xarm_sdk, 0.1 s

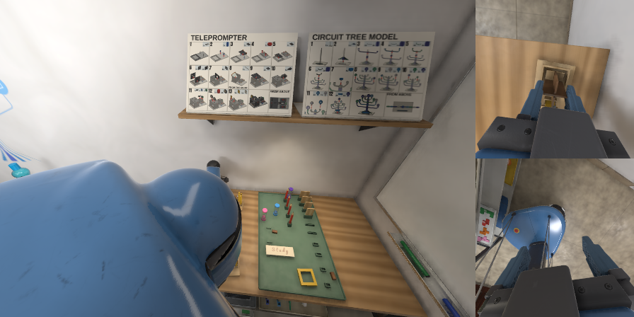R 227 -214 877, 0 0 -100, 0 -100 0, 94. L 281 791 864, -13 12 -98, 65 76 0, 40. Base. Head 60 35. Camera 74 76 1641, 41 71 -57, 87 -50 0
right.set_servo_cartesian([227.2, -214.4, 877.2, 180.0, 0.1, 0.0])
right.set_gripper_position(850)
left.set_servo_cartesian([280.6, 790.6, 864.0, -180.0, -10.1, 139.1])
left.set_gripper_position(363)
base.move(0.0, 0.0, 0.0)
head.move(60.1, 35.0)

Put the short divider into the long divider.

right.set_servo_cartesian([227.4, -214.1, 877.3, 180.0, 0.1, 0.0])
left.set_servo_cartesian([280.5, 790.8, 862.6, -180.1, -9.7, 139.1])
left.set_gripper_position(463)
base.move(-0.1, 0.1, 0.0)
